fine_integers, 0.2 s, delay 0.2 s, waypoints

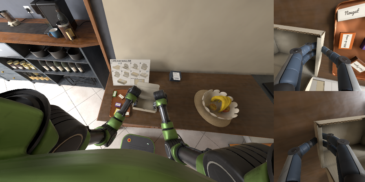R 449 -113 86, 0 22 -98, 0 98 22, 4, tips 0 -12 145, 12 9 146, -12 9 146. L 447 109 87, 0 -22 -98, 0 98 -22, 4, tips 0 12 145, 12 -9 146, -12 -10 146. Base. Camera 101 14 924, 50 9 -86, 18 -98 0
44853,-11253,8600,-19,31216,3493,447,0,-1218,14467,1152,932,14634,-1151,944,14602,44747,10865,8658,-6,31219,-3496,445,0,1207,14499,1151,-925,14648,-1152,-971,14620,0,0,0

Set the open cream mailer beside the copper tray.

45856,-11840,6869,49,31201,3530,0,0,159,13835,1152,-187,14177,-1151,36,14200,45738,10374,7052,75,31197,-3495,0,0,-267,13864,1151,362,14063,-1151,62,14175,40,60,-4
